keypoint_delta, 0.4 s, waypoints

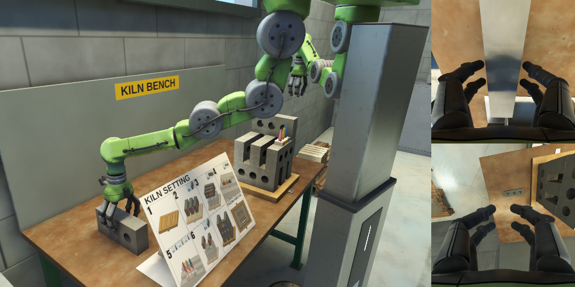R 437 280 1521, 1 100 0, -67 0 -74, 24, tips 18 -20 146, 18 20 146, -18 23 147, -18 -23 146. L -305 597 827, 0 100 0, 57 0 82, 66, tips 19 41 146, 18 -41 146, -18 -41 146, -18 41 147. Base. Camera 681, 1 35 94, 100 -3 0

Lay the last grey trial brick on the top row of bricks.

R500500500502500504497500496t500500500i500500500m500500500r500500500 L500500500494500491507501511t500492500i500508500m500508500r500492500 B500501500
